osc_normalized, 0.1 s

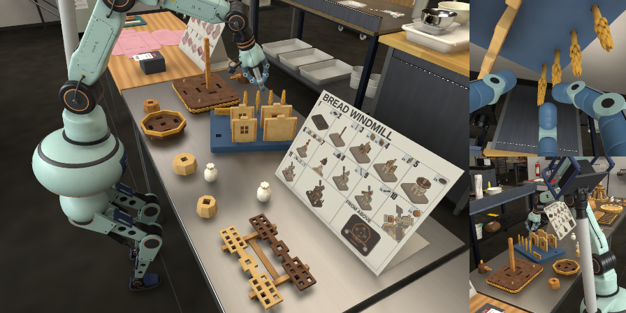R 588 -86 184, 37 8 -92, 12 98 13, 29, tips 0 -41 146, 12 7 147, -11 7 146. Base. Camera 229 -1127 690, 19 77 -61, 97 -24 0

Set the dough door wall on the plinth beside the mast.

[0.061, -0.091, -0.040, 0.017, -0.036, -0.027, 0.59, 0.000, 0.000, 0.000, 0.000, 0.000, 0.000, 0.000, 0.000, 0.000, 0.000, 0.000, 0.000]
